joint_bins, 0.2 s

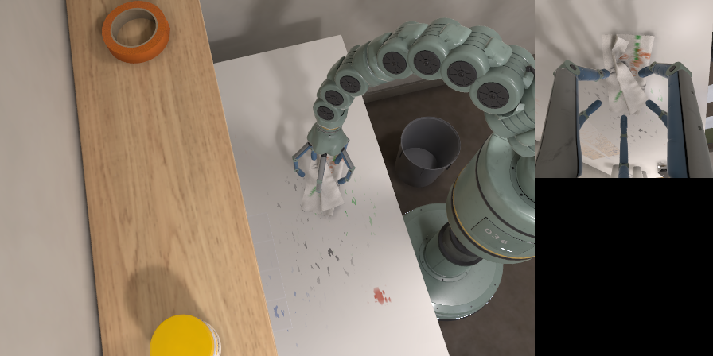R joints 64 19 16 21 -10 14 -139, 186 -457 49, 20 7 -98, 55 82 17, 92, tips 0 -52 192, 50 -16 191, 30 42 192, -31 43 191, -50 -16 192. Torso joints 294. Camera 648 -246 1341, -27 -24 -93, -53 84 -6

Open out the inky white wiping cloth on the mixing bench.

125 130 129 127 129 128 126 128 128 128 128 128 128 128 128 128 128 129 127 128 129 128 128 128
